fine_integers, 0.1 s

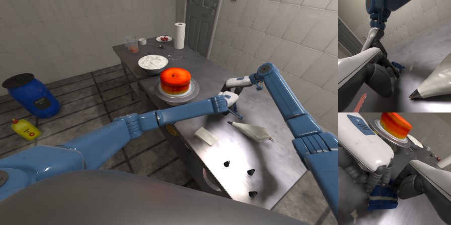R 885 -209 24, -6 7 -100, 35 94 4, 0, tips 14 70 171, 26 70 178, 4 76 179, -18 70 173, -39 72 155. L 796 -221 17, 27 -24 -93, -86 36 -35, 0, tips 30 -63 114, 25 -67 176, 8 -62 105, -14 -57 94, -31 -55 84. Camera 134 17 653, 65 16 -75, 23 -97 0
88499,-20881,2374,-5376,-30224,-828,0,1356,6968,17125,2584,7039,17755,355,7604,17852,-1752,6982,17287,-3889,7234,15543,79552,-22136,1686,-16293,25072,-5388,0,2989,-6266,11413,2460,-6679,17645,830,-6167,10526,-1429,-5709,9369,-3146,-5537,8441

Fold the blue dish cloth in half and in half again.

88422,-20917,1721,-5362,-30128,-776,0,2574,9425,15912,2777,5059,16895,638,6245,17209,-1753,6974,17287,-3881,7229,15544,79553,-22661,1538,-16305,25082,-5351,0,2985,-6281,11422,2452,-6826,17652,828,-6167,10517,-1427,-5713,9414,-3128,-5489,8458
